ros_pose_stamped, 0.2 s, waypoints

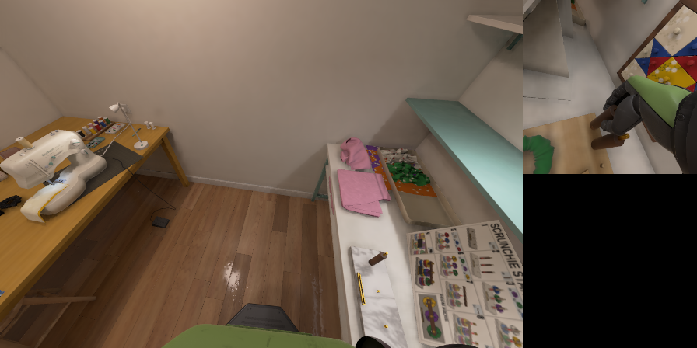R -9 -746 866, 0 1 -100, 65 -76 0, 18, tips 15 29 124, 24 62 126, 6 62 124, -10 41 60. Base. Head 5 48. Camera 128 6 1597, 67 6 -74, 9 -100 0
pose: {position: {x: -0.0087, y: -0.7460, z: 0.8664}, orientation: {x: -0.937, y: -0.349, z: -0.002, w: 0.002}}
gripper: {position: 0.0180}
thumb: {thumb_x: 0.0148, thumb_y: 0.0288, thumb_z: 0.1243}
index: {index_x: 0.0240, index_y: 0.0618, index_z: 0.1259}
middle: {middle_x: 0.0064, middle_y: 0.0618, middle_z: 0.1245}
ring: {ring_x: -0.0098, ring_y: 0.0413, ring_z: 0.0597}
base: {forward: 0.0000, left: 0.0000, turn_left: 0.000}
head: {pan: 0.086, tilt: 0.837}

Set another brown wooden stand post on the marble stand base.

pose: {position: {x: -0.0088, y: -0.7463, z: 0.8707}, orientation: {x: -0.937, y: -0.350, z: -0.001, w: 0.001}}
gripper: {position: 0.0033}
thumb: {thumb_x: 0.0165, thumb_y: 0.0354, thumb_z: 0.1232}
index: {index_x: 0.0230, index_y: 0.0567, index_z: 0.1248}
middle: {middle_x: 0.0062, middle_y: 0.0599, middle_z: 0.1241}
ring: {ring_x: -0.0098, ring_y: 0.0419, ring_z: 0.0585}
head: {pan: 0.087, tilt: 0.840}
